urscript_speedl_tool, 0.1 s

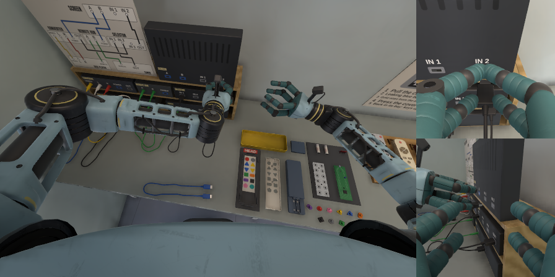R 205 422 409, -90 -9 44, 44 0 90, 49, tips 19 -33 131, 19 33 131, -19 33 131, -19 -33 131. L 42 431 445, 18 32 93, 98 0 -20, 0, tips 19 4 129, 19 -6 130, -19 -15 130, -19 15 130. Base. Head 0 60. Camera 1492, 0 87 49, 100 0 0

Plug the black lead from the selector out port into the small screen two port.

speedl(in_tool([0.000, 0.000, 0.000, 0.00, 0.00, 0.00]), a=5) # right
rq_move(142) # right
set_thumb([0.000, 0.000, 0.000]) # right
set_index([0.000, 0.000, 0.000]) # right
set_middle([0.000, 0.000, 0.000]) # right
set_ring([0.000, 0.000, 0.000]) # right
speedl(in_tool([0.019, 0.002, 0.047, 0.02, -0.06, -0.02]), a=5) # left
rq_move(254) # left
set_thumb([0.000, 0.000, 0.000]) # left
set_index([0.000, 0.000, 0.000]) # left
set_middle([0.000, 0.000, 0.000]) # left
set_ring([0.000, 0.000, 0.000]) # left
set_base([0.000, 0.000, 0.00])
set_head([0.00, 0.00])
